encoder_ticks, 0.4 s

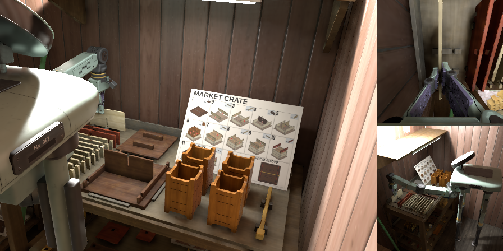R joints -36 106 90 44 79 101 89, 882 150 109, 0 0 -100, -99 15 0, 5. Torso joints 601. Base. Camera -379 -470 663, 90 15 -41, 19 -98 6
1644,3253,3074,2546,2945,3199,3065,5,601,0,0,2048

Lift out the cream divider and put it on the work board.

1641,3250,3074,2552,2945,3195,3063,0,601,0,0,2048
